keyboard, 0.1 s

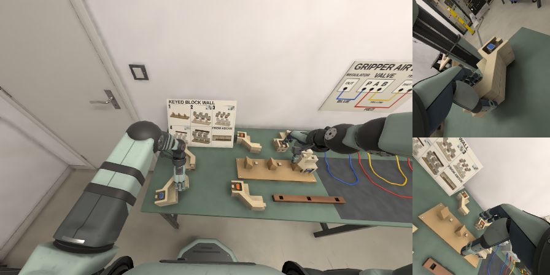R 309 414 306, 0 100 0, 4 0 100, 77, tips 12 -7 104, 18 81 107, 3 85 105, -10 85 102. L -138 679 297, -3 100 0, -11 -1 99, 53, tips 14 -8 105, 17 -74 105, 3 -74 105, -10 -74 102. Base. Camera 728, 0 75 66, 100 0 0

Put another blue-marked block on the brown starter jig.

L> d3 r2 w1 q3 l1 x15
